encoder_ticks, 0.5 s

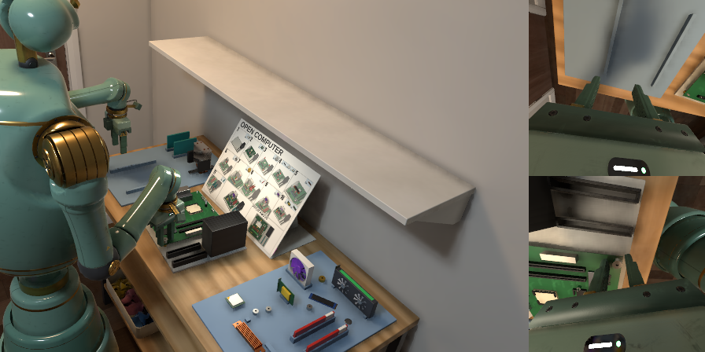R joints 6 -4 -29 107 52 -141 159, 331 -73 41, 0 -1 -100, -97 -24 0, 29. L joints 16 48 -15 112 100 -132 76, 384 360 131, 0 0 -100, 0 -100 0, 58. Torso joints 389. Base. Camera -187 -1030 964, 58 62 -53, 78 -62 11
2118,2005,1715,3261,2637,440,3860,29,2234,2592,1878,3323,3182,541,2908,58,389,0,0,2048

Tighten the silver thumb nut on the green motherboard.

2119,2003,1715,3261,2637,438,3861,24,2234,2592,1878,3323,3181,541,2908,58,389,0,0,2048
